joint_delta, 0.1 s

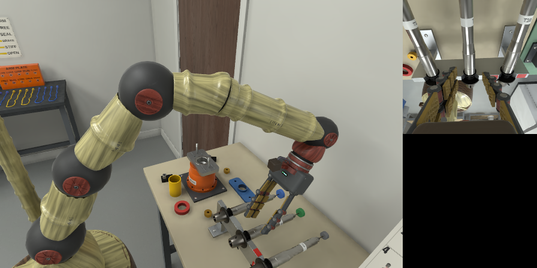R joints 23 28 4 81 -8 95 -14, 504 -235 983, -49 6 -87, -12 -99 0, 48. Torso joints 57. Camera 130 -501 1506, 47 72 -51, 84 -54 2

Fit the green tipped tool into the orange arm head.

R500502503502500493501500
